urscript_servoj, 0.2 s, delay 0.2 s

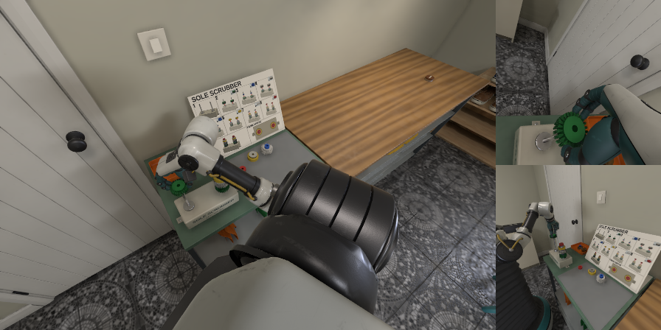R joints 1 26 130 41 -90 -10, 397 -238 208, 0 0 -100, 83 55 0, 49, tips 16 14 124, 24 78 125, 6 78 126, -10 43 55, -22 42 50. Torso joints 455. Base. Head -57 52. Camera 31 -68 750, 33 -51 -79, -84 -54 0
servoj([0.0171, 0.4531, 2.2758, 0.7106, -1.5753, -0.1812])
rq_move(125)
set_thumb([0.016, 0.014, 0.124])
set_index([0.024, 0.078, 0.125])
set_middle([0.006, 0.078, 0.126])
set_ring([-0.010, 0.043, 0.055])
set_little([-0.022, 0.042, 0.050])
set_torso([0.455])
set_base([0.000, 0.000, 0.0000])
set_head([-0.9979, 0.9110])

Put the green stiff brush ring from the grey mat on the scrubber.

servoj([0.0094, 0.4476, 2.2607, 0.7043, -1.5588, -0.1962])
rq_move(164)
set_thumb([0.017, 0.026, 0.122])
set_index([0.023, 0.073, 0.125])
set_middle([0.006, 0.072, 0.124])
set_ring([-0.011, 0.042, 0.056])
set_base([0.000, 0.000, 0.0002])
set_head([-0.9952, 0.9108])
